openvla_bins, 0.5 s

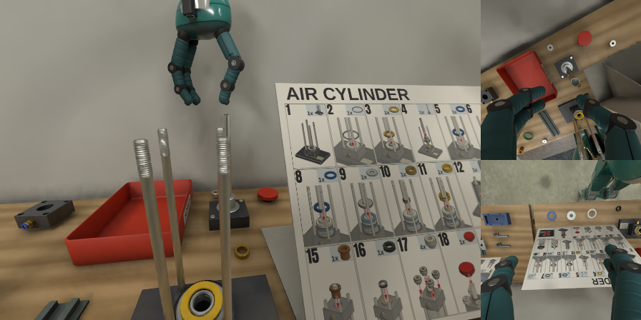R 358 -160 122, 0 95 30, -99 5 -14, 126, tips 0 -75 146, 12 74 147, -12 74 147. L -56 -111 314, 1 96 29, 93 10 -35, 45, tips 0 31 146, 12 -31 147, -12 -31 147. Base. Head -9 17. Camera 240, 0 -96 -30

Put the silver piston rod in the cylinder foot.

128 128 128 128 128 128 255 128 128 128 128 128 128 128 128 128 151 130 133 128 128 129 69 128 126 128 128 130 128 128 131 128 128 128 128 128 128
